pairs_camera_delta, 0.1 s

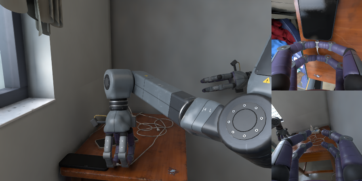R 325 -24 1075, -98 16 12, 13 6 99, 29, tips 22 -25 176, 22 24 176, -22 24 176, -22 -24 176. L -44 237 726, 4 100 0, 21 -1 98, 4, tips 22 12 156, 22 -11 156, -22 -8 155, -22 8 155. Camera 1132, 0 -98 -21

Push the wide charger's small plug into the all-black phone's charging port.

R: position x=+0 y=+0 z=+0 grip=+1 thumb thumb_x=+0 thumb_y=+0 thumb_z=+0 index index_x=+0 index_y=+0 index_z=+0 middle middle_x=+0 middle_y=+0 middle_z=+0 ring ring_x=+0 ring_y=+0 ring_z=+0 | L: position x=+1 y=-1 z=-1 rotation rx=+0.0 ry=+0.0 rz=+0.1 grip=-4 thumb thumb_x=+0 thumb_y=-2 thumb_z=+0 index index_x=+0 index_y=+7 index_z=-5 middle middle_x=+0 middle_y=+4 middle_z=-2 ring ring_x=+0 ring_y=-4 ring_z=-2
